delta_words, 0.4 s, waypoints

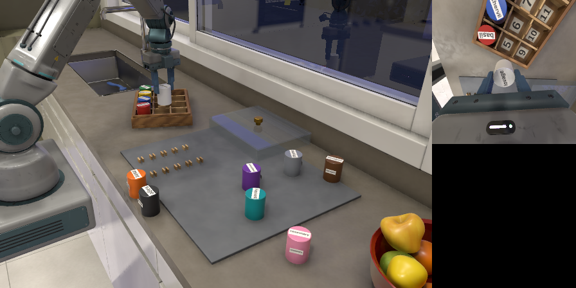R -171 417 1198, 0 100 0, 78 0 63, 45. Base. Camera 563, 0 46 89, 100 0 0

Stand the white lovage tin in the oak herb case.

R left 18 down 9 away 47 ccw 4 close 10 B500500500
